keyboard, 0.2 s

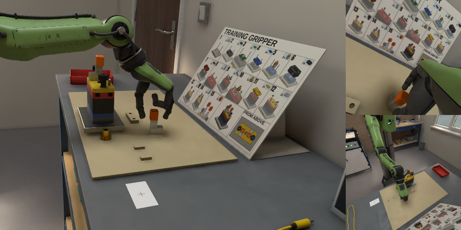R -21 277 721, 0 100 1, 98 0 19, 28, tips 15 17 124, 15 76 126, 6 44 69, -10 40 64. Base. Camera 340, 3 36 93, 100 -9 0

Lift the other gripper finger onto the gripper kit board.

-
